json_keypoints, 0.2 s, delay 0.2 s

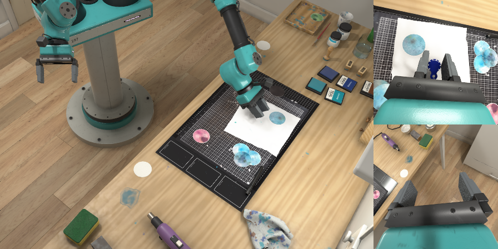R 564 -362 272, 71 -42 -57, -51 -86 0, 93. L 911 250 67, 74 24 -62, 30 -95 0, 30. Camera 1461 -536 1175, -47 37 -80, 56 82 5
{"right": {"points": [478.7, -312.1, 340.0, 592.3, -313.8, 271.7, 535.0, -410.9, 271.8]}, "left": {"points": [821.9, 220.9, 142.0, 918.6, 225.9, 66.9, 903.6, 273.2, 67.2]}}

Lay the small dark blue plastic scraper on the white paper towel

{"right": {"points": [478.7, -312.2, 340.0, 592.3, -313.9, 271.6, 534.9, -411.1, 271.8]}, "left": {"points": [840.0, 226.5, 131.9, 936.1, 233.3, 56.9, 922.3, 277.0, 57.1]}}
